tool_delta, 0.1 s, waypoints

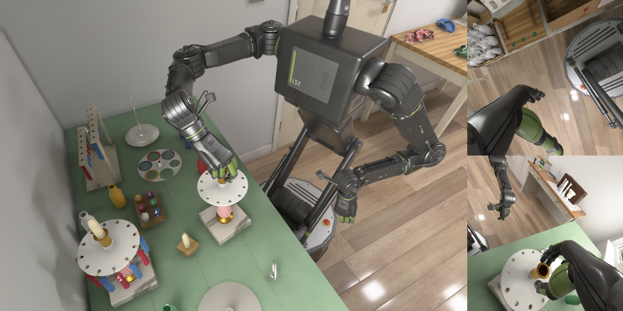R -42 602 504, 0 100 2, 83 1 -56, 36, tips 15 21 124, 24 72 125, 6 72 125, -10 40 66, -22 39 59. L 438 932 616, 60 62 50, 31 -76 58, 96, tips 15 12 123, 21 -106 124, 4 -106 125, -13 -107 122, -28 -104 102. Base. Camera 1630, -1 73 69, 100 1 0

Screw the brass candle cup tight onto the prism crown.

R499503500500499457501t500500500i500500500m500500500r500500500l501500500 L500500500501500501500 B500500500
